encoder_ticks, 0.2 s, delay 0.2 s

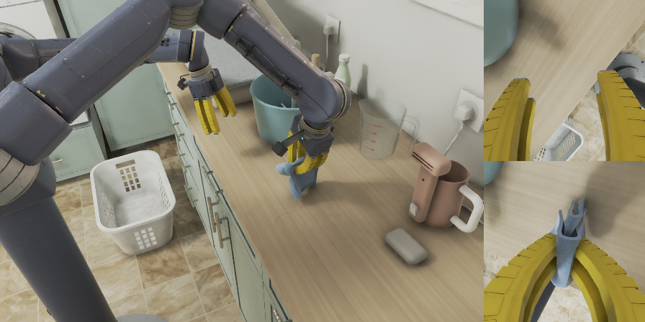R joints 113 -16 138 90 52 81 99, 637 -268 100, 2 33 -94, -5 -94 -33, 8. L joints 69 24 -69 108 106 -113 56, 567 18 100, 16 -23 -96, -85 -53 -1, 78. Camera 161 -880 740, 36 69 -63, 86 -51 -7
3338,1863,3620,3077,2636,2965,3174,8,2832,2320,1265,3282,3251,764,2688,78

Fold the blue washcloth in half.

3338,1867,3622,3077,2637,2967,3169,6,2832,2320,1265,3282,3251,764,2688,78
